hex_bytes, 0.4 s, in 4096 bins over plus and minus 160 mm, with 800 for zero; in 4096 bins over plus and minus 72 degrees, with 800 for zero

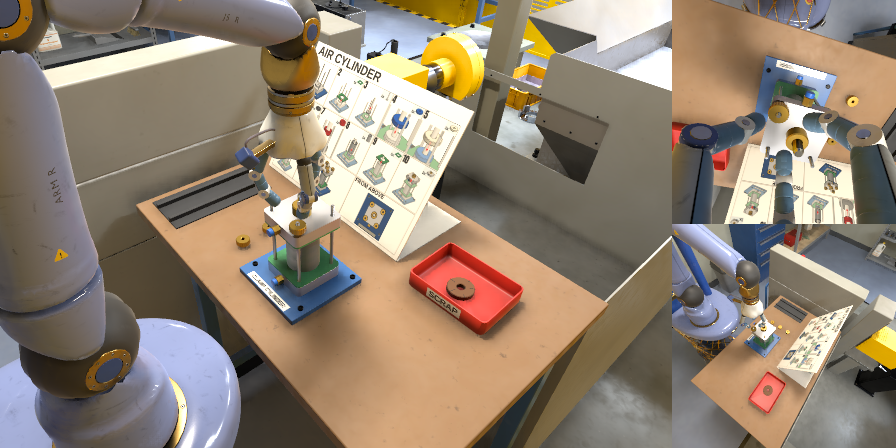R -50 440 592, 0 100 0, -43 0 90, 42, tips 0 -29 147, 25 15 147, -25 14 147. Base. Camera 646, 2 64 77, 100 -3 0

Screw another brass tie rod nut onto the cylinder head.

7E4A037E580580272EB55800800800800800800800800800800800800
